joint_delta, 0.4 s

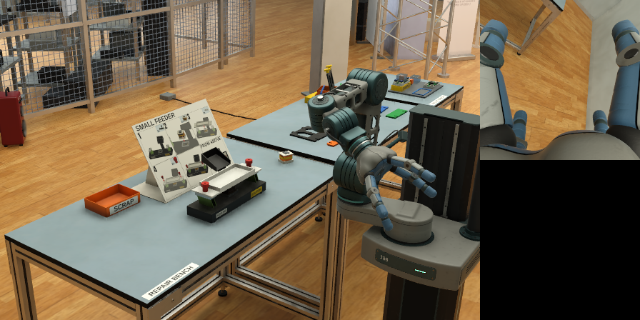R joints 79 -74 -10 118 -71 26 69, 376 107 350, 22 84 -50, 97 -23 3, 160, tips 0 -93 158, 93 0 158, 0 93 158, -93 0 158. Torso joints 592. Base. Camera 1657 588 995, -73 -56 -38, -61 79 0

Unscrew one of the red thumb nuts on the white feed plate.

R501499497502500500500500 B581500499
